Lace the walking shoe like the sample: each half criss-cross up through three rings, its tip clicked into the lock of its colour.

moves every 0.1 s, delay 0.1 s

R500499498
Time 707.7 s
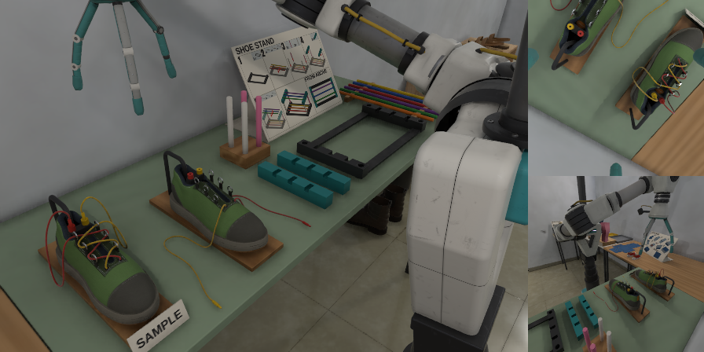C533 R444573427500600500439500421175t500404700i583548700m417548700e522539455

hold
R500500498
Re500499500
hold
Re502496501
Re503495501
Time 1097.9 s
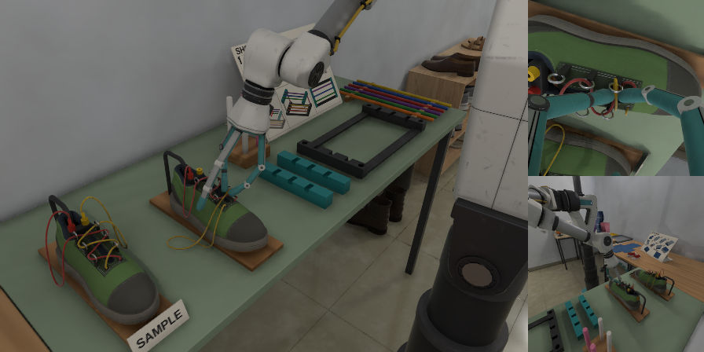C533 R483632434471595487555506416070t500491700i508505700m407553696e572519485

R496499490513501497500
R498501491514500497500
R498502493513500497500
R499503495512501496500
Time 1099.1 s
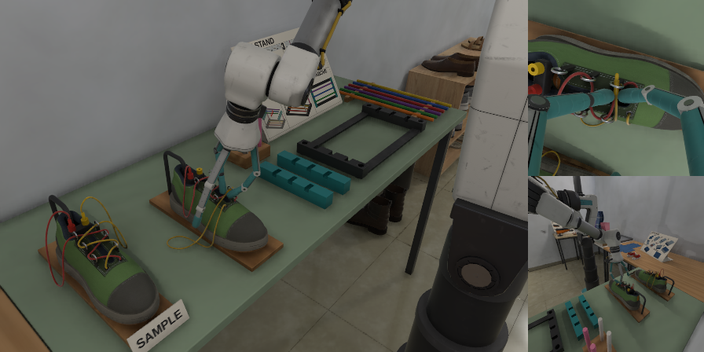C533 R482633433480596517552525418070t500491700i508505700m407553696e552518477

R501499501500503500500
R501499501500503500500
R501499501500503500500
hold
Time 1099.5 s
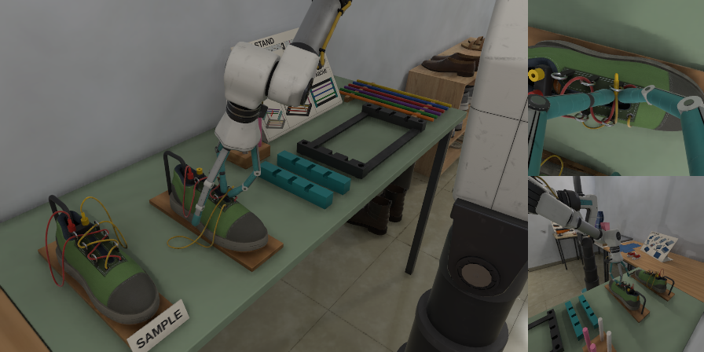C533 R483633434481596518548525416070t500491700i508505700m407553696e553518477

Ri500499500
R500499500i500498499
hold
Ri501497499
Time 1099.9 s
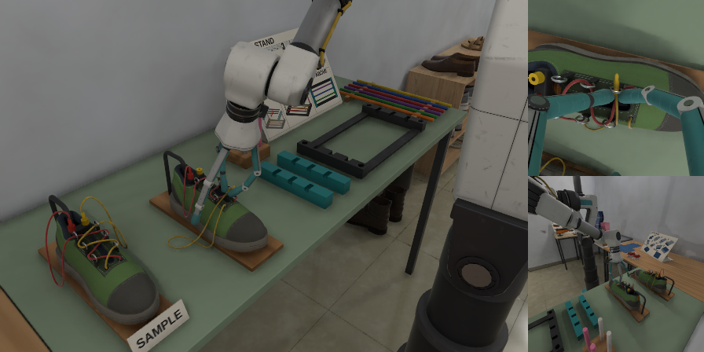C533 R483633434481597518547525415070t500491700i507505700m407553696e553519477

Ri502497500
Ri502496500
Ri503496501
hold
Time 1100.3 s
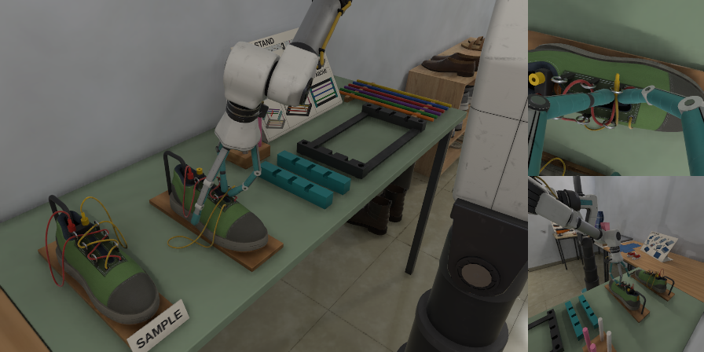C533 R483633434481597518547525415070t500491700i507505699m407553696e553519477

Ri503496501
Ri503495501
Ri503495500
hold
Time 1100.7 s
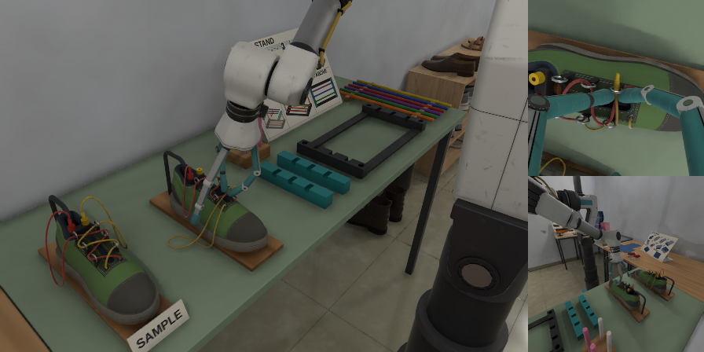C533 R483633434481597518547525415070t500491700i507504700m407553696e553519477

Ri503496499
Ri503497499
Ri504497499
R501499499i502499500
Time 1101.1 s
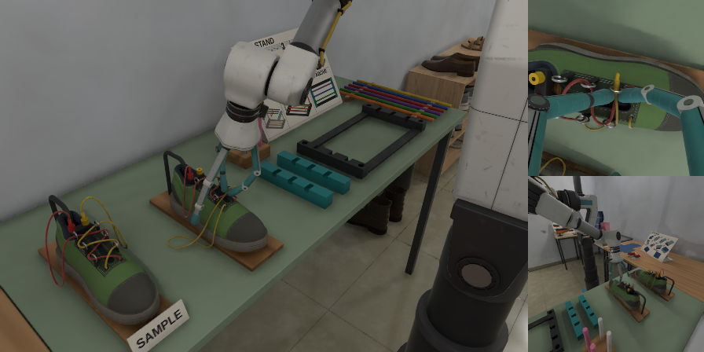C533 R483633434481597518547525415070t500491700i508504700m407553696e553519477

R500497498i501499500
R500494498
R499491498
R501501499
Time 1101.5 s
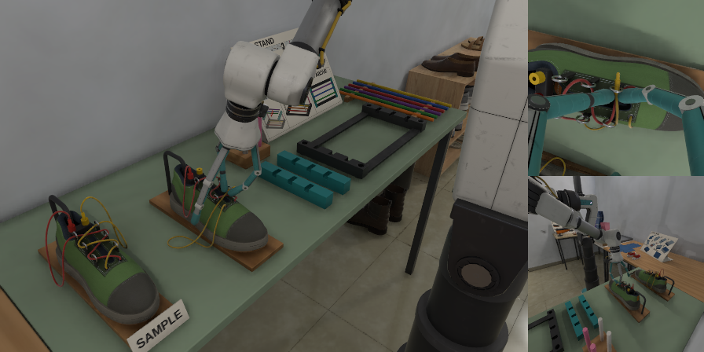C533 R483632434481597518547525415070t500491700i508505699m407553696e553518477

hold
hold
R500500499
Ri502500501
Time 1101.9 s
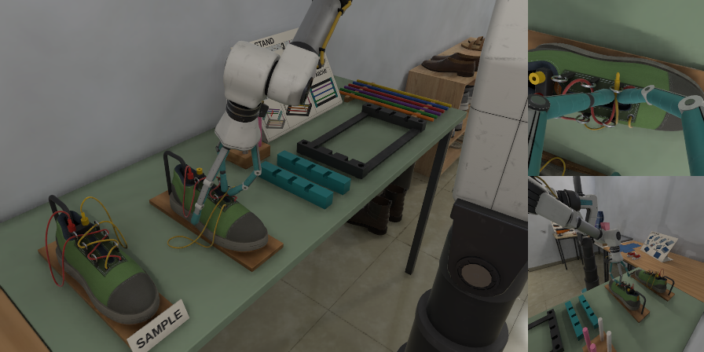C533 R483633434481597518547525415069t500491700i507504698m407553696e553519477

hold
Rt500499500i502500500
hold
hold
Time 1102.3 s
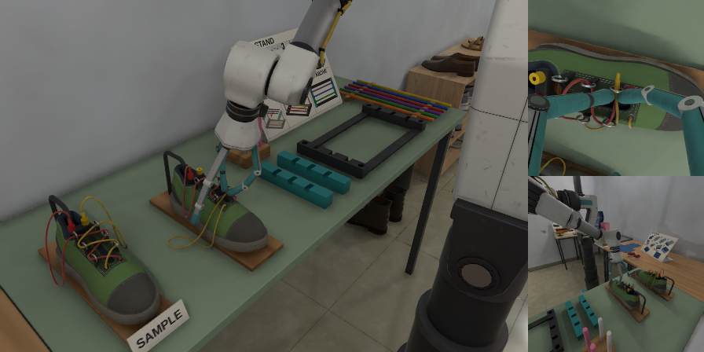C533 R483633434481597518547525415070t500491700i507504699m407553696e553519477

Rt500499500i502499500
hold
Rt500498500
Ri503500500
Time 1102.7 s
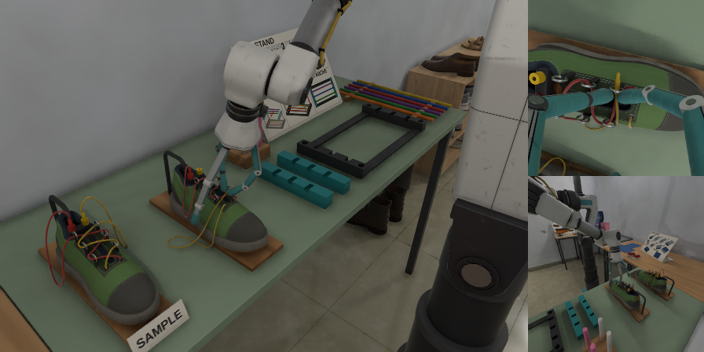C533 R483633434481597518547525415071t500490700i507504698m407553696e553519477

Rt500498500
hold
Ri504500501
Ri504501501
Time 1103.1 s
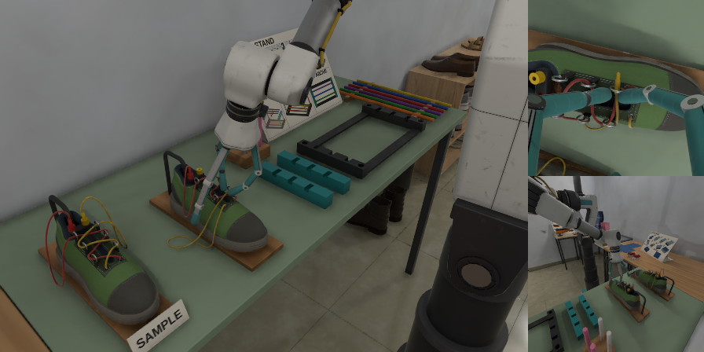C533 R483633434481597518547525415073t500487700i508505698m407553696e553519477

Ri505501501
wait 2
R500499498
R499499497i503500501
R499497496
R499495496i501499501
